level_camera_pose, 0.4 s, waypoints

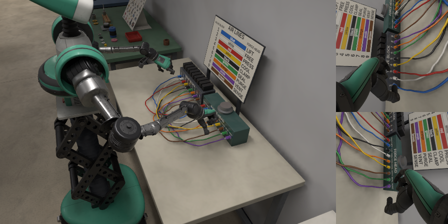R 197 854 976, 46 87 -18, 34 2 94, 29, tips 15 16 107, 16 78 108, 6 43 74, -10 40 66, -21 39 60. L -6 858 1521, 26 87 43, -87 1 50, 30, tips 16 -16 107, 16 -78 107, 7 -44 74, -10 -40 66, -21 -39 60. Base. Camera 982, 0 61 79, 100 0 0
R549713494546587482534502594029t500500500i500500500m500500500r500500500l500500500 L498714630526587543413501550030t500500500i500500500m500500500r500500500l500500500 B500500500

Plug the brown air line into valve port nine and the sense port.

done
